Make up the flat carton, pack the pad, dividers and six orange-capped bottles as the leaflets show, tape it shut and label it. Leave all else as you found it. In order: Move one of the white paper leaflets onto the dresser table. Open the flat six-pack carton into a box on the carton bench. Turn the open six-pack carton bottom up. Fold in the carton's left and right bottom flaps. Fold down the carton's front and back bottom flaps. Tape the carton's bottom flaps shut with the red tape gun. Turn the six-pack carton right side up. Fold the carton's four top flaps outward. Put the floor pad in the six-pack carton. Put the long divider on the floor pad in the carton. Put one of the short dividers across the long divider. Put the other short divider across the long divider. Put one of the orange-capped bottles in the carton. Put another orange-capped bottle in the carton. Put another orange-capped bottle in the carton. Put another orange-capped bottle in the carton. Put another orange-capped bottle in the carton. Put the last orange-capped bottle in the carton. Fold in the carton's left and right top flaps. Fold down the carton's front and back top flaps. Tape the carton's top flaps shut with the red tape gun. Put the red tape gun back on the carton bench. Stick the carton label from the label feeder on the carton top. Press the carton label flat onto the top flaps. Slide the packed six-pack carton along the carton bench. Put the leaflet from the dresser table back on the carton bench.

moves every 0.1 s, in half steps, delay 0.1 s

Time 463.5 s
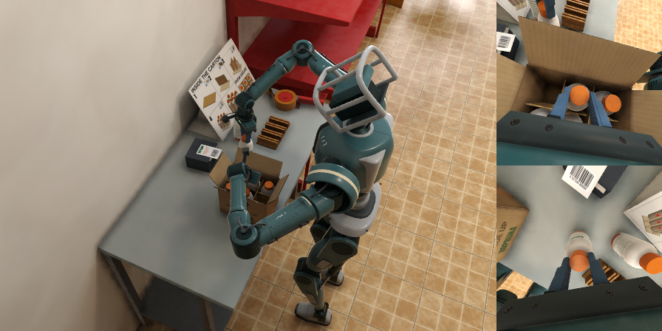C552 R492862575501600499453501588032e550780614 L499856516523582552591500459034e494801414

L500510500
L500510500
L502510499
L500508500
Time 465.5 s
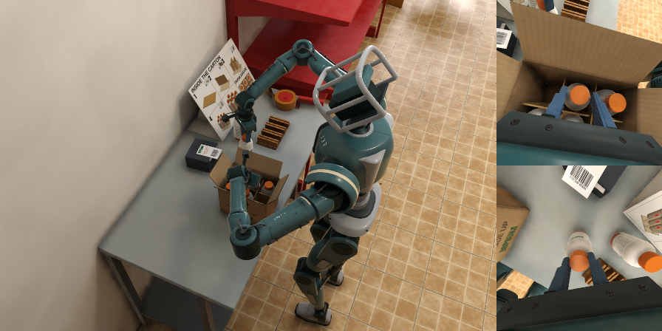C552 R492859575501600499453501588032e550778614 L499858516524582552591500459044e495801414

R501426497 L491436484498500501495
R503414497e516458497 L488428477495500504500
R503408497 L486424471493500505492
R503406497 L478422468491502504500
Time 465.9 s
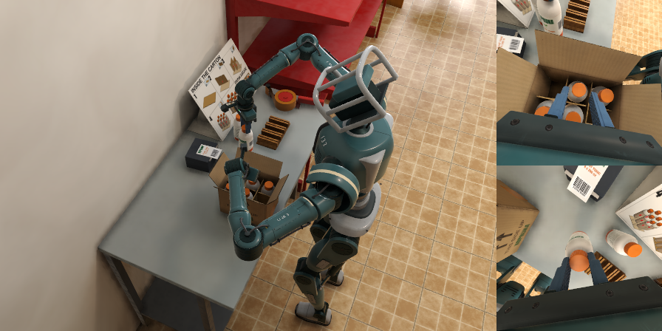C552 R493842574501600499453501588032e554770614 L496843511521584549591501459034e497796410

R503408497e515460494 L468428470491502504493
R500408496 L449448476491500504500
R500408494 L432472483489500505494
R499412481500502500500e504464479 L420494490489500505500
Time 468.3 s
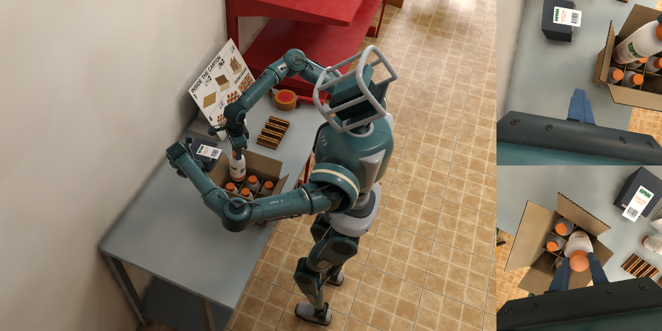C552 R485827522501600499464502593032e536762576 L445835503513594530591501458000e487789431

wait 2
R499500503
R499504507
R499506507
R500508504
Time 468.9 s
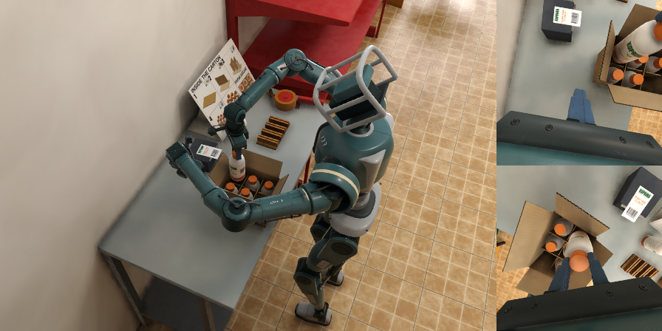C552 R485828523501600499464502593032e536762576 L445835503513594530591501458000e487789431

R501510502
R503510501
R502510499
R500510500
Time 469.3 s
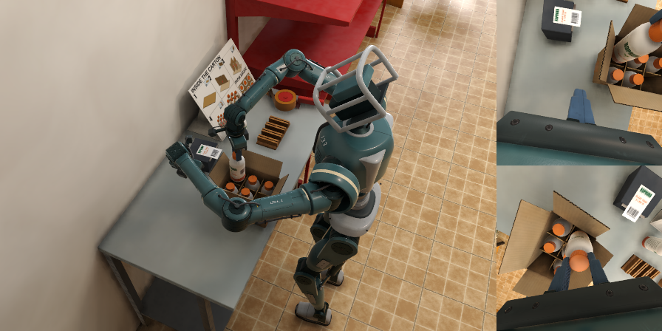C552 R485830523501600499464502593032e536763577 L445835503513594530591501458000e487789431

R500510500
R500510500e500498496
R500510500
R500508500
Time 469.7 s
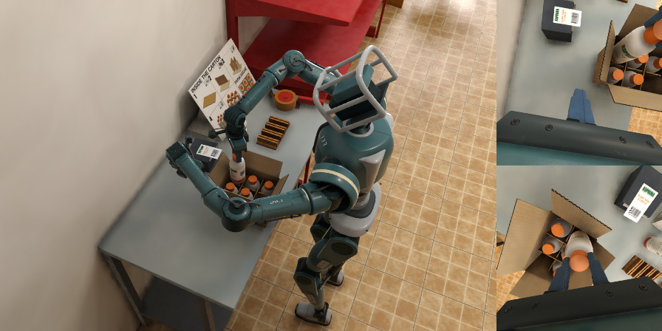C552 R485833523501600499464502593032e535764576 L445835503513594530591501458000e487789431

R500508500
R500510500
R500510500
R500510500
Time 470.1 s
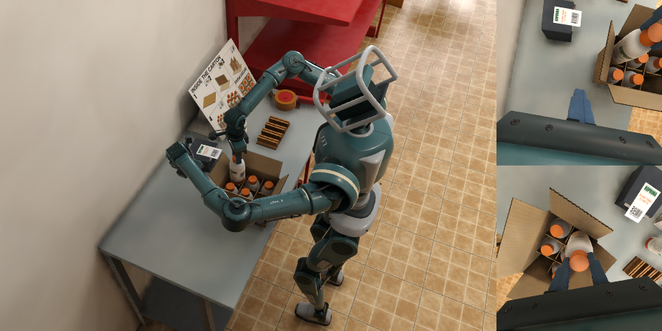C552 R485835523501600499464502593032e535765577 L445835503513594530591501458000e487789431

R502510499
R502512499
R500512500
R500510500
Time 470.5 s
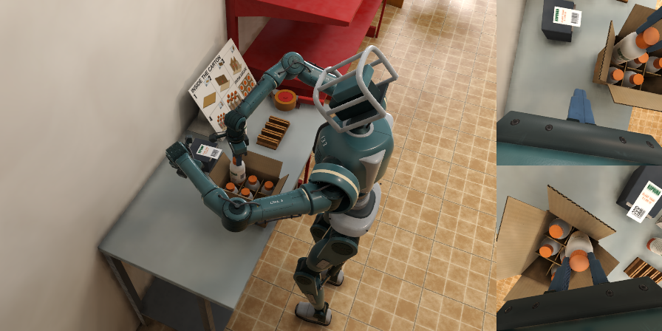C552 R485838523501600499464502593032e534766577 L445835503513594530591501458000e487789431

R500508500
R500510500
R500510500
R502510499
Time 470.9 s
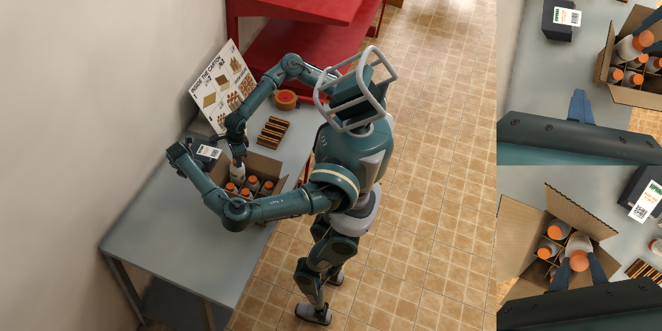C552 R485840523501600499464502593032e534767577 L445835503513594530591501458000e487789431

R502510499
R500510500
R500510500
R500510500
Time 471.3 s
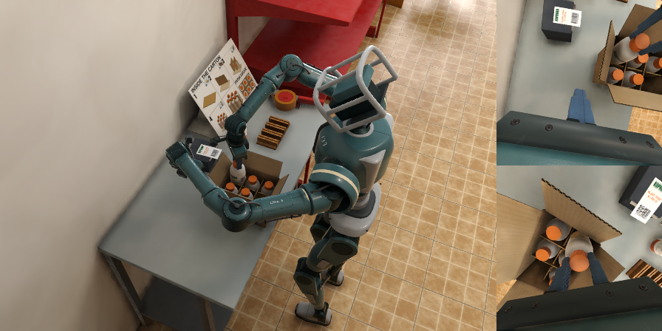C552 R485843523501600499464502593032e533769577 L445835503513594530591501458000e487789431

R500510500
R500510500
R500510500
R502510499
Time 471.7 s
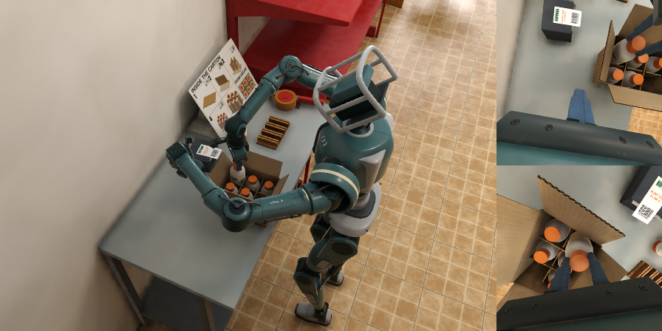C552 R485845523501600499464502593032e533770577 L445835503513594530591501458000e487789431

R500510500
R500510500e500498494
R500510500
R499508498
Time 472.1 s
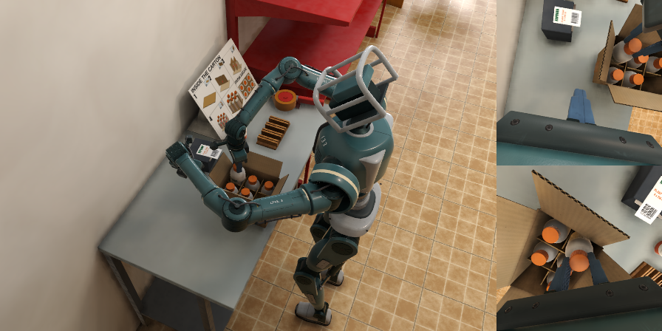C552 R485848523501600499464502593032e532770576 L445835503513594530591501458000e487790431

R500510500
R500510500
R500510500
R500510500
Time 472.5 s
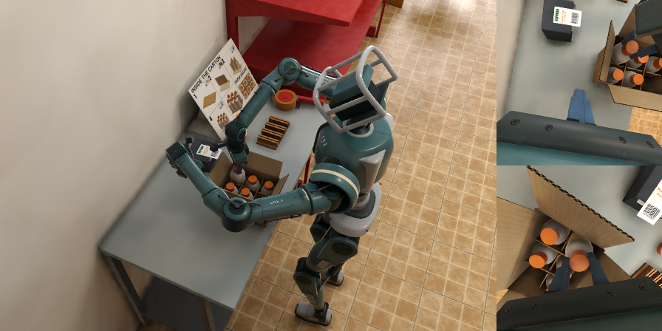C552 R485851523501600499464502593032e532772576 L445835503513594530591501458000e487789431

R500510500
R500512500
R499512498
R499510498
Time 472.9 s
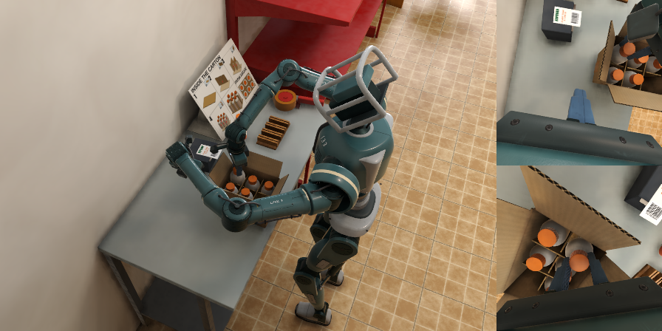C552 R485853523501600499464502593032e531774576 L445835503513594530591501458000e487789431

R500508500
R501508502
R501510502
R500510500
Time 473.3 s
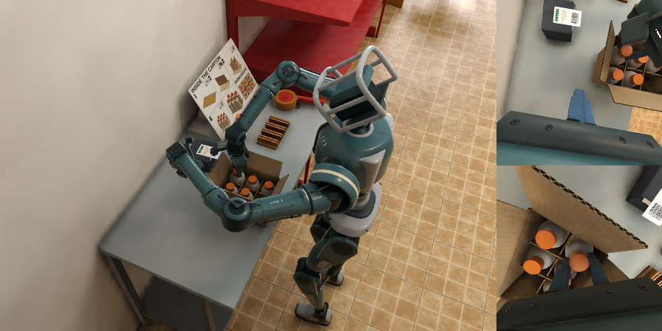C552 R485856523501600499464502593032e531775576 L445835503513594530591501458000e487789431

R500510500
R500510500
R500510500
R500508500
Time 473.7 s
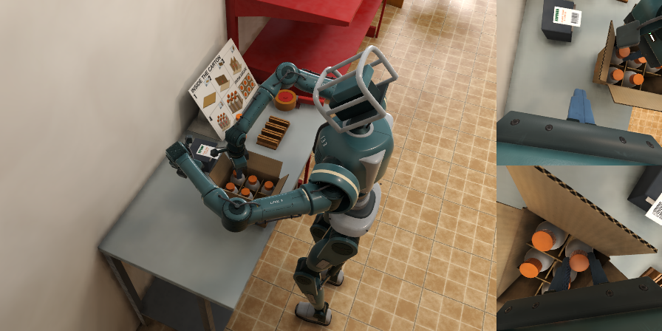C552 R485858523501600499464502593032e530776575 L445835503513594530591501458000e487789431

R500508500
R502508499
R502508499
R500498500
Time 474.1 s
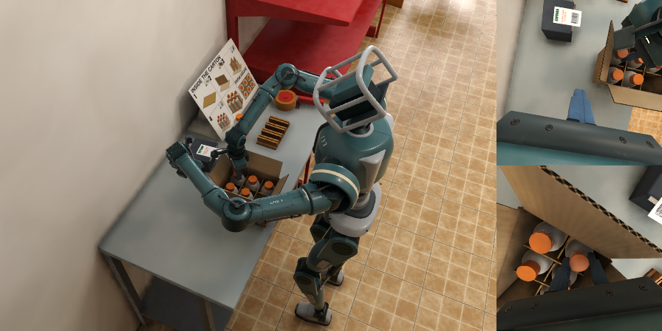C552 R485860523501600499464501593032e530777575 L445835503513594530591501458000e487789431

hold
hold
hold
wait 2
R500500500500500500514
